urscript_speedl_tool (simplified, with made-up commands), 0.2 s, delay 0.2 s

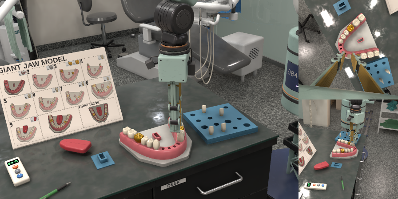R 48 571 971, -1 100 -1, 18 1 98, 29. Base. Camera 689, -3 45 89, 100 6 0

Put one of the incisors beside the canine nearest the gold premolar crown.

speedl(in_tool([-0.191, 0.110, 0.032, 0.00, 0.02, -0.76]), a=5)
rq_move(213)
set_base([0.000, 0.000, 0.00])
